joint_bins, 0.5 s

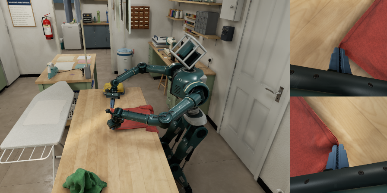R joints 92 29 -113 59 129 -52 -45, 626 -147 923, 17 47 -87, 88 -47 -9, 2. L joints 69 30 -65 60 89 -73 -38, 626 164 925, 17 -47 -87, -88 -47 9, 2. Torso joints 413. Base. Camera 635 1360 1790, -17 -87 -46, -98 18 2

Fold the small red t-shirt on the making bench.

128 128 128 128 128 128 128 0 128 128 128 128 128 128 128 0 128 147 123 128
